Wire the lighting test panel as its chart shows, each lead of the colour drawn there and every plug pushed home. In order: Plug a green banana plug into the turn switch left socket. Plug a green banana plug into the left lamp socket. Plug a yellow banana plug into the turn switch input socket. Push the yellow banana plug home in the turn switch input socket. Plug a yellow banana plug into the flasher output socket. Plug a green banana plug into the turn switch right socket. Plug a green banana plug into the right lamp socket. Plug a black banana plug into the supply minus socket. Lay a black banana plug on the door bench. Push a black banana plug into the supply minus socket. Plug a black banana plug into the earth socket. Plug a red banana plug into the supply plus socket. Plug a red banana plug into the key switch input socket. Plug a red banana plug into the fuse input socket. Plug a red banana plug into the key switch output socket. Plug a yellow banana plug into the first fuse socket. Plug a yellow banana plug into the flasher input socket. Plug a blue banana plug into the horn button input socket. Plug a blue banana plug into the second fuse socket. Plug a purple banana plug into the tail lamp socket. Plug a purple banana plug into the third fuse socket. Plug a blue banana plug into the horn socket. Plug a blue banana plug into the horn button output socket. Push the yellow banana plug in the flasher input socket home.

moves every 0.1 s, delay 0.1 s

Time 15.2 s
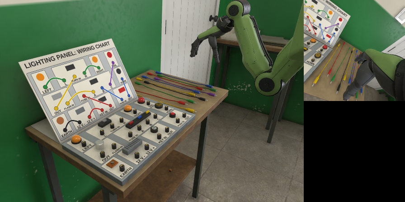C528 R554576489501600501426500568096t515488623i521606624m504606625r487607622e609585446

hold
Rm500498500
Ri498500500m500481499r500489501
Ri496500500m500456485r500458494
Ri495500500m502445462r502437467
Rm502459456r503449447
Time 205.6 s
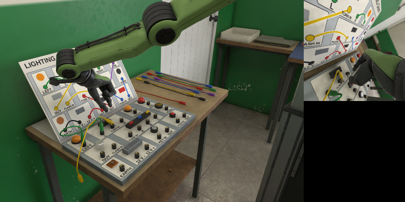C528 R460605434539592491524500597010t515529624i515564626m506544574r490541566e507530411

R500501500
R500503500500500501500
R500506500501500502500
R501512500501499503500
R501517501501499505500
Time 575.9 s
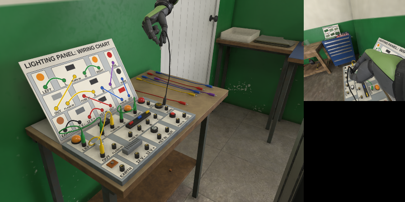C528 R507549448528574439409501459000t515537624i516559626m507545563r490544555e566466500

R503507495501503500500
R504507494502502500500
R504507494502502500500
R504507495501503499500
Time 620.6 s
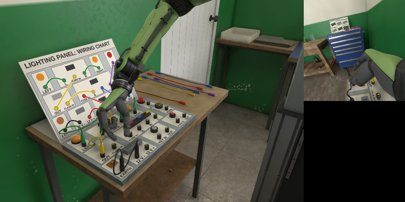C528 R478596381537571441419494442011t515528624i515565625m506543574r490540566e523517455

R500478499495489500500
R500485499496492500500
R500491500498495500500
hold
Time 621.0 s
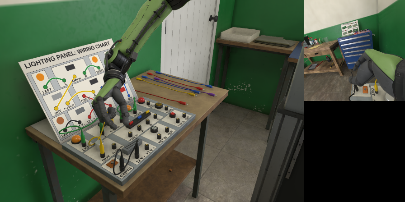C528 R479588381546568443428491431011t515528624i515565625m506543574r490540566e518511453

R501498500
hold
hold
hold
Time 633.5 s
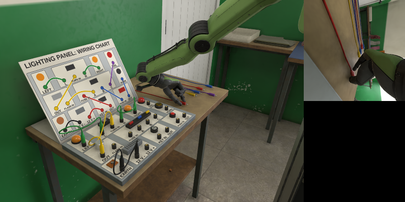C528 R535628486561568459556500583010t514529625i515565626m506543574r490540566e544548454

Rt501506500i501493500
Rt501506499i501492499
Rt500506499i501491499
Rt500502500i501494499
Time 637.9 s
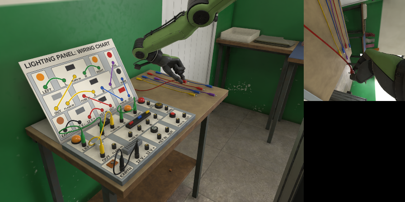C528 R534602487562565455560498580000t515537624i516559626m506545562r490543555e541525456

R497499504496493501500t502514495
R496498506494490502500
R495497508492487502500
R495496509492485502500
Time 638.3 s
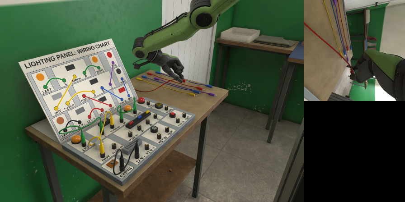C528 R533602489565563457553503585000t515537624i516559626m506545562r490543555e544527457

R496495509493484502500
R497494509493484502500
R497493509493484502500
R497492508494483502500
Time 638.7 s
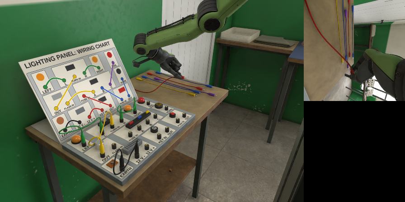C528 R531600493572561466532515594000t515537624i516559626m506545562r490543555e552531460

R498491507495483501500
R498490507496483501500
R498489507497483501500
R499487506497482501500
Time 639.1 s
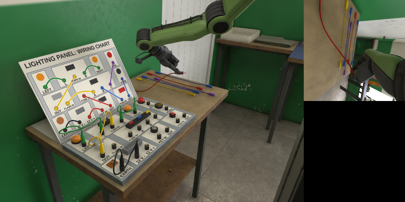C528 R530596497577560480507523597000t515537624i516559626m506545562r490543555e560533464

R499485505499482501500
R499484505500483502500
R499481504501483502500
R499478503502483502500
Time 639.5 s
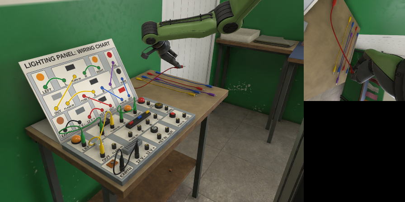C528 R529590499578562500480525595000t515537624i516559626m506545562r490543555e570533469

R499476502504484504500
R499474502505484505500
R500472501506485506500
R501471500507486506500m500500501
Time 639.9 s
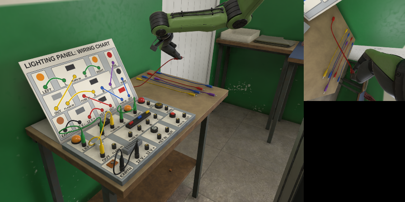C528 R528580501572566523456518588000t515537624i516559626m506545562r490543555e579530477

R502470500508486506500t502515495i503484494
R502470500508486507500t502513496i503485495
R502469499508486507500t502516494i503482493
R502468499509486506500t502514495i502485494
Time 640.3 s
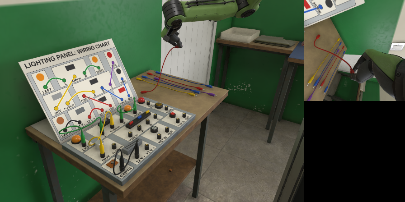C528 R528567502558568545437503577000t515537624i516559626m506545563r490543555e587521487

R502469499509487505500t502515495i502484494
R500470499509488504500t502518493i503482493
R499472500509489503500t501514495i502486495
R498475500509491502500
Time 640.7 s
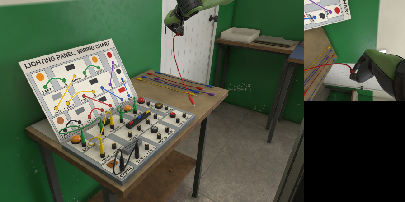C528 R527553502541565564423488562000t515537624i516559626m506545563r490543555e589504497

R495475500509492502500t502514495
R492475501509492502500
R490477502509493502500
R490480503508495503500
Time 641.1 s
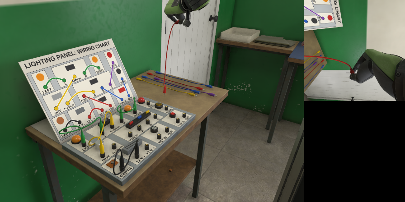C528 R525542503529557577416478549000t516537624i516559626m507545563r490543555e583488502

R492486502506497502500
R495492502504499501500
R497496501502500501500
hold
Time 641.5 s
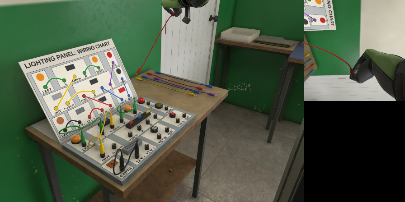C528 R521535505523551583414471542000t516537624i516559626m506545563r490543555e577479503

R500499500
hold
hold
hold
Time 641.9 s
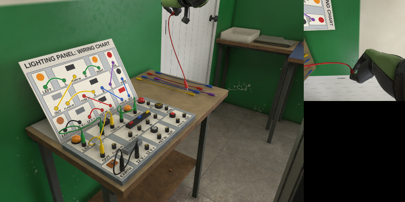C528 R521535505523550583414470542000t516537624i516559626m506545563r490543555e577479503

hold
hold
hold
hold
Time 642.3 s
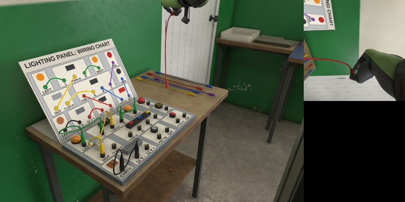C528 R521535505523550583414470542000t516537624i516559626m506545563r490543555e577479503

hold
hold
hold
hold
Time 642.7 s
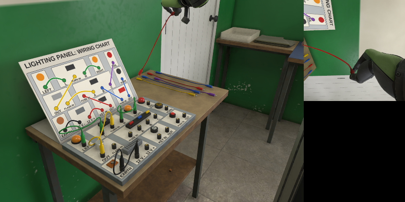C528 R521535505523550583414470542000t516537624i516559626m506545563r490543555e577479503

hold
hold
hold
hold
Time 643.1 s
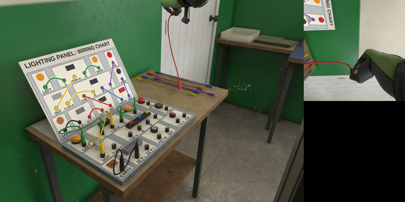C528 R521535505523550583414470542000t516537624i516559626m507545563r490543555e577479503

hold
hold
hold
hold
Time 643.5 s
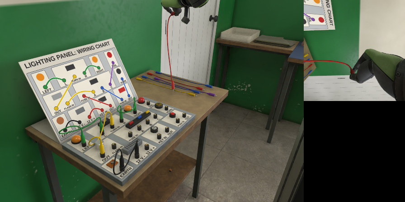C528 R521535505523550583414470542000t516537624i516559626m506545563r490543555e577479503

hold
hold
hold
hold
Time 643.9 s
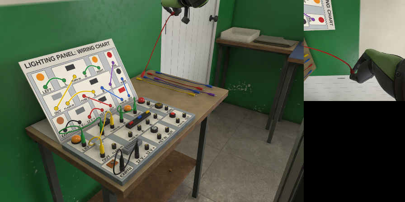C528 R521535505523550583414470542000t516537624i516559626m507545563r490543555e577479503

hold
hold
hold
Rt500514495
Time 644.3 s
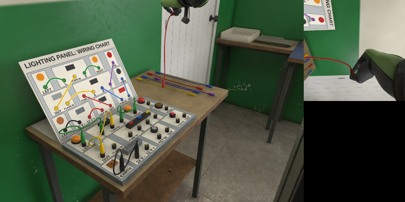C528 R521535505523550583414470542000t516537624i516559626m506545563r490543555e577479503

hold
hold
hold
hold
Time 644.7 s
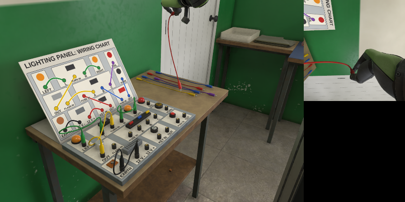C528 R521535505523550583414470542000t515537624i516559626m506545563r490543555e577479503

hold
hold
hold
hold
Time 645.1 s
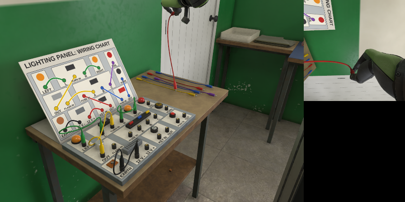C528 R521535505523550583414470542000t515537624i516559626m506545563r490543555e577479503

hold
hold
hold
hold
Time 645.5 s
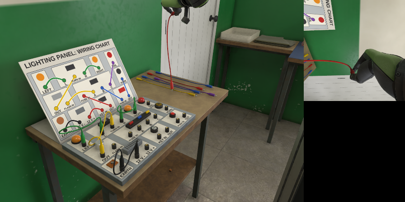C528 R521535505523550583414470542000t515537624i516559626m506545563r490543555e577479503

hold
hold
Rt502514495
hold
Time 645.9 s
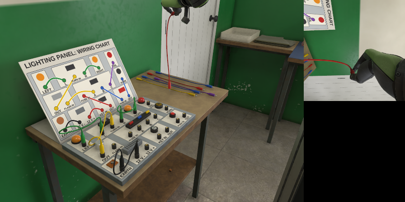C528 R521535505523550583414470542000t515537624i516559626m506545563r490543555e577479503

hold
hold
hold
hold
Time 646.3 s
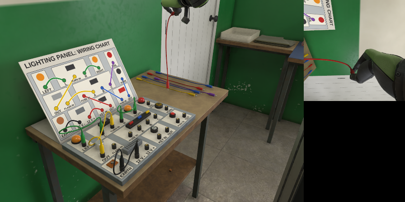C528 R521535505523550583414470542000t515537624i516559626m506545563r490543555e577479503

hold
hold
hold
hold
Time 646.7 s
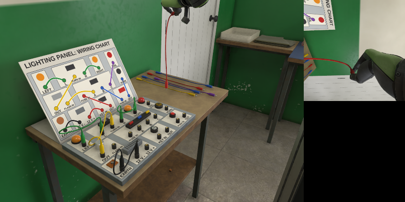C528 R521535505523550583414470542000t515537624i516559626m506545563r490543555e577479503

hold
hold
hold
hold
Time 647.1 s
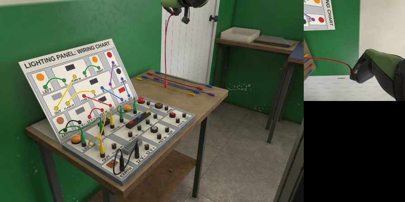C528 R521535505523550583414470542000t515537624i516559626m506545563r490543555e577479503

hold
hold
hold
hold
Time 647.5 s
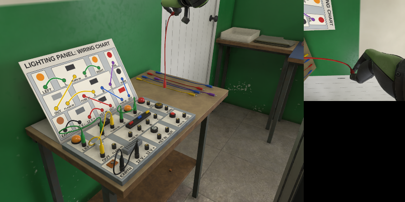C528 R521535505523550583414470542000t515537624i516559626m507545563r490543555e577479503

hold
hold
hold
hold
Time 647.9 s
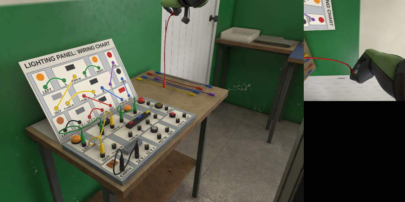C528 R521535505523550583414470542000t515537624i516559626m507545563r490543555e577479503

hold
hold
hold
hold
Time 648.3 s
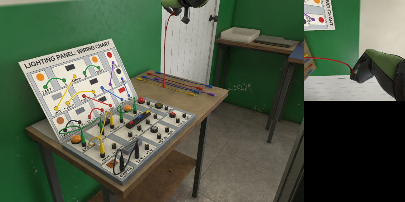C528 R521535505523550583414470542000t515537624i516559626m507545563r490543555e577479503

hold
hold
hold
hold
hold
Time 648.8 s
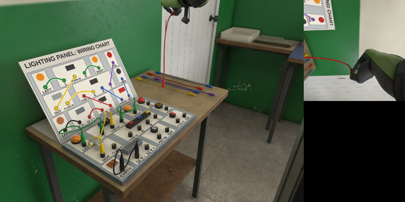C528 R521535505523550583414470542000t515537624i516559626m506545563r490543555e577479503

hold
R497498497499498500500
R493497494499496500500
R487494488498492499500
R482493482497488499500
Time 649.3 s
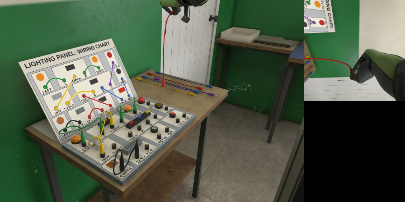C528 R519534503520551584412471538000t515537624i516559626m506545563r490543555e577478503

R478493477495485499500
R475494474494483498500
R475497473494482498500t503516494
R476500473494482499500t503519493i503483494e493488499
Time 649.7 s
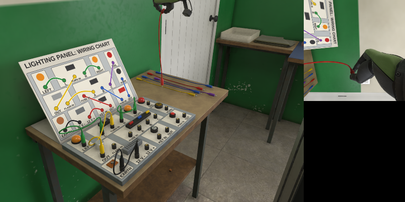C528 R508532493503557582405475520000t515537624i516559626m506545563r490543555e575476502

R478502472493482499500t503522491i504480492e493487499
R479503470492482499500t503524490i504477491
R481504469492482499500t503526489i504474489e489482497
R483504469492483500500t504528487i502471486e480471494
